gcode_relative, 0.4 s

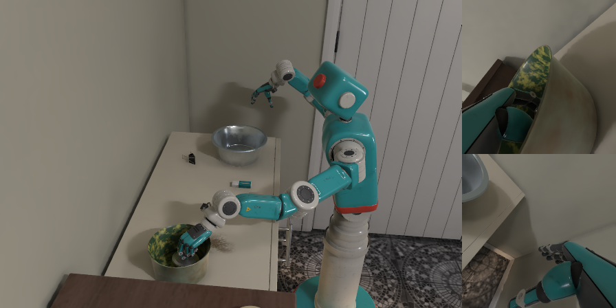R 338 -290 108, 0 0 -100, 94 -34 0, 63, tips 10 -8 81, 14 69 82, 3 70 83, -8 70 80, -19 69 68. L 484 458 33, 16 13 -98, -77 -60 -21, 4, tips 11 -22 81, 17 -38 82, 5 -35 81, -7 -28 37, -15 -27 33. Camera 295 1243 812, 9 -85 -52, -99 -11 1

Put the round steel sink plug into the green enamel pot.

T2 G91 G1 X-0.4 Y-2.2 Z0.2 A0.0 B0.0 C0.0 S0.0
